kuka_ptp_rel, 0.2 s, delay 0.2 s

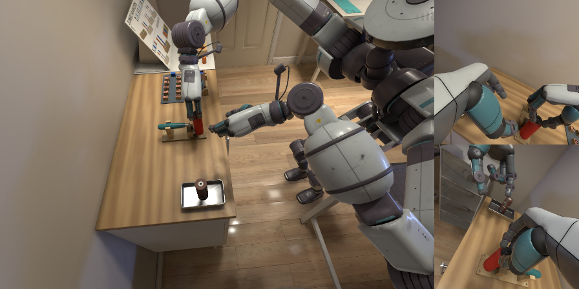R joints 164 40 -127 94 -40 46 144, 785 -105 1015, 0 1 -100, 37 93 1, 17, tips 22 39 153, 34 75 153, 9 78 153. L joints 122 48 -68 129 48 -77 125, 728 23 1078, 35 -68 -65, -89 -46 0, 36, tips 21 -19 153, 21 -97 155, 9 -54 93. Torso joints 280. Base. Camera 856 422 1556, -15 -55 -82, -96 29 -2

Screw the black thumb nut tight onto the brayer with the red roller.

R: PTP_REL {A1 -4.52, A2 0.28, A3 5.95, A4 -3.13, A5 0.48, A6 6.52, A7 -7.55}
R: GRIP(22.2)
R: SET_thumb({thumb_x 0.1, thumb_y -4.6, thumb_z 0.6})
R: SET_index({index_x 0.3, index_y 4.0, index_z 0.3})
R: SET_middle({middle_x 0.1, middle_y 3.5, middle_z 0.2})
L: PTP_REL {A1 0.11, A2 -0.01, A3 0.07, A4 -0.03, A5 0.11, A6 -0.04, A7 -0.05}
L: GRIP(36.4)
SET_torso({t1 -1.0})
